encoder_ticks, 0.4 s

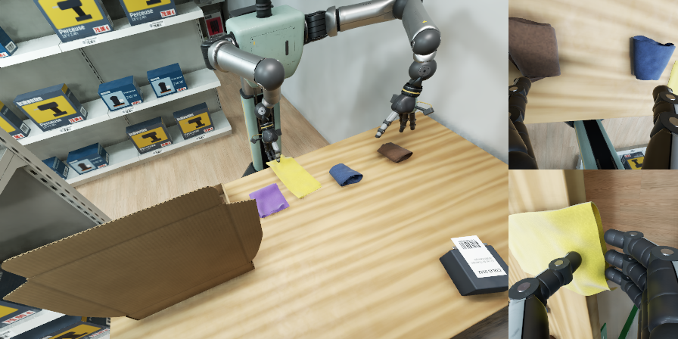R joints 97 -14 -144 137 -80 -51 71, 367 -110 9, 58 0 -82, -82 0 -58, 24, tips 0 -22 145, 23 20 147, 0 20 147, -23 20 147. L joints 112 55 -116 95 -65 19 -130, 582 301 166, 12 -27 -95, 11 -95 29, 126, tips 0 75 145, 23 -102 129, 0 -74 147, -23 -102 129. Torso joints 736. Base. Camera 1082 -391 805, -65 15 -74, 35 93 -12
3157,1884,414,3607,1134,1464,2850,24,0,-22,145,23,20,147,0,20,147,-23,20,147,3321,2677,728,3133,1312,2262,569,126,0,75,145,23,-102,129,0,-74,147,-23,-102,129,736,0,0,2048

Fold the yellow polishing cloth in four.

3145,1905,412,3572,1169,1456,2784,35,0,-29,145,23,27,147,0,27,147,-23,28,147,3320,2676,727,3131,1312,2263,568,126,0,75,145,23,-102,129,0,-74,147,-23,-102,129,736,0,0,2048
